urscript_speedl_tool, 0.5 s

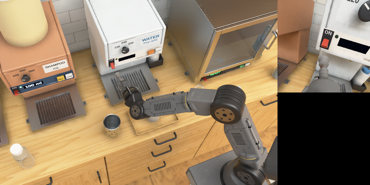R -50 1042 706, -52 0 85, 75 -47 46, 40. Base. Camera 1319, 3 86 51, 100 -4 0

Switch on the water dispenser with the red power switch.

speedl(in_tool([0.008, -0.008, 0.045, 0.00, 0.00, 0.00]), a=5)
rq_move(0)
set_base([0.000, 0.000, 0.000])
